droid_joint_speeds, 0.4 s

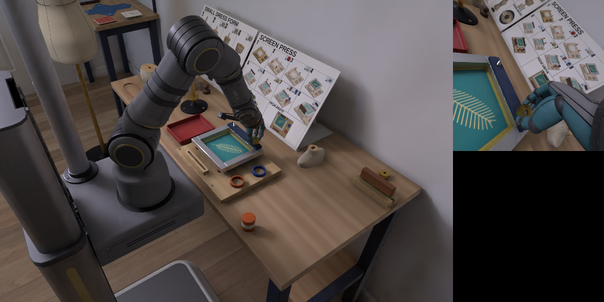R joints 35 29 40 128 21 -4 -50, 465 69 76, -1 0 -100, 91 40 -1, 22, tips 14 23 104, 18 57 105, 2 58 105. Torso joints 530. Base. Camera -99 -613 762, 42 64 -64, 83 -56 0

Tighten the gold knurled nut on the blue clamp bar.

[-1.06, -0.12, -0.71, 0.00, 1.74, -0.51, -0.31, 0.91, 0.001, -0.001, 0.000, 0.000, 0.003, 0.000, 0.000, 0.003, 0.002, 0.002, 0.000, 0.000, 0.000]
